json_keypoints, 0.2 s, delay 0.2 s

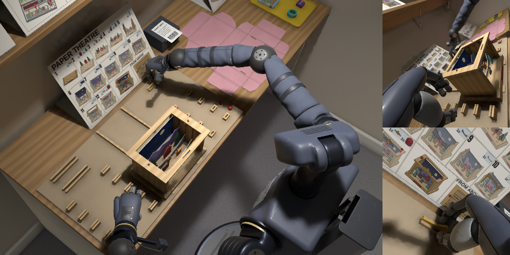R 750 -246 863, 0 -1 -100, 100 2 0, 15, tips 15 32 124, 23 62 125, 6 63 125, -10 40 67, -21 39 59. L 418 243 1013, 26 -36 -90, -53 72 -44, 31, tips 15 -23 124, 24 -70 125, 6 -69 125, -10 -40 66, -21 -39 60. Base. Camera 83 539 2194, 27 -45 -85, -80 -60 7
{"right": {"points": [750.3, -245.4, 982.7, 732.6, -246.4, 862.7, 768.1, -245.9, 862.7], "thumb": [15.3, 31.9, 124.4], "index": [23.4, 62.4, 125.2], "middle": [6.3, 62.5, 125.1], "ring": [-9.8, 40.3, 66.6], "little": [-21.0, 39.1, 59.3]}, "left": {"points": [387.1, 285.5, 1120.6, 404.6, 261.1, 1001.6, 431.8, 224.0, 1024.3], "thumb": [15.0, -23.4, 124.2], "index": [24.0, -70.0, 125.2], "middle": [6.4, -69.5, 125.3], "ring": [-9.7, -39.9, 65.8], "little": [-21.1, -38.8, 59.7]}, "base": [0.0, 0.0, 0.000]}

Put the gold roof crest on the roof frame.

{"right": {"points": [750.4, -245.4, 979.9, 737.3, -246.4, 859.9, 764.0, -246.0, 859.9], "thumb": [15.3, 36.9, 124.4], "index": [23.4, 58.4, 125.2], "middle": [6.3, 57.5, 125.1], "ring": [-9.8, 40.3, 66.9], "little": [-21.4, 39.1, 58.6]}, "left": {"points": [386.7, 285.8, 1120.8, 404.2, 261.4, 1001.8, 431.5, 224.1, 1024.6], "thumb": [15.1, -23.3, 124.2], "index": [23.9, -70.0, 125.1], "middle": [6.4, -69.7, 125.0], "ring": [-9.7, -39.9, 65.7], "little": [-20.9, -38.8, 59.8]}, "base": [0.1, 0.0, 0.000]}
